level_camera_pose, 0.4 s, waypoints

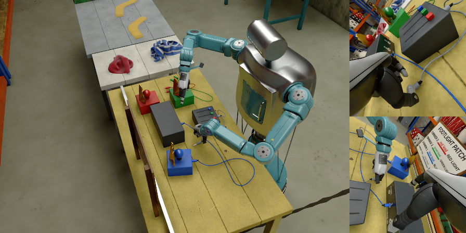R -6 1127 1271, 1 100 0, -31 0 -95, 72, tips 15 -12 123, 15 105 124, 6 44 74. L 69 1322 1116, -7 100 -4, 50 0 -86, 14, tips 17 -27 107, 17 -68 108, 6 -44 74. Base. Camera 2159, -4 71 70, 100 6 0
R498782568501600500469500405072t500500500i500500500m500500500 L517831529493600496550500414014t500500500i500500500m500500500 B500500500

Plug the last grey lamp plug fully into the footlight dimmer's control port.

L517841529493600496550500413014
